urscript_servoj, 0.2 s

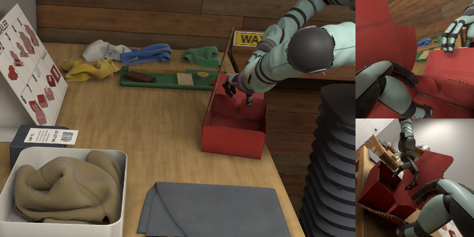R joints 11 84 -42 127 3 12 47, 360 -203 102, 30 48 -82, 44 70 57, 52, tips 12 7 104, 18 72 105, 4 71 105. L joints 83 45 -100 109 16 -15 108, 412 -51 97, -20 -49 -85, -70 68 -22, 45, tips 13 -8 105, 18 -67 106, 3 -66 106. Torso joints 261. Base. Camera 615 1386 645, -2 -92 -40, -100 -1 7
servoj([0.1921, 1.4623, -0.7289, 2.2089, 0.0600, 0.2092, 0.8288]) # right
rq_move(90) # right
set_thumb([0.012, 0.007, 0.104]) # right
set_index([0.018, 0.072, 0.105]) # right
set_middle([0.004, 0.071, 0.105]) # right
servoj([1.4565, 0.7801, -1.7408, 1.9110, 0.2876, -0.2676, 1.8907]) # left
rq_move(111) # left
set_thumb([0.013, -0.008, 0.105]) # left
set_index([0.018, -0.067, 0.106]) # left
set_middle([0.003, -0.066, 0.106]) # left
set_torso([0.261])
set_base([0.000, 0.000, 0.0000])

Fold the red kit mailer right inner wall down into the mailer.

rq_move(91) # right
set_thumb([0.013, 0.007, 0.104]) # right
set_middle([0.003, 0.071, 0.106]) # right
servoj([1.5511, 0.7844, -1.8469, 1.9029, 0.2900, -0.2220, 1.8314]) # left
rq_move(135) # left
set_thumb([0.013, -0.012, 0.105]) # left
set_index([0.018, -0.062, 0.106]) # left
set_middle([0.003, -0.061, 0.105]) # left
set_base([0.000, 0.000, 0.0001])
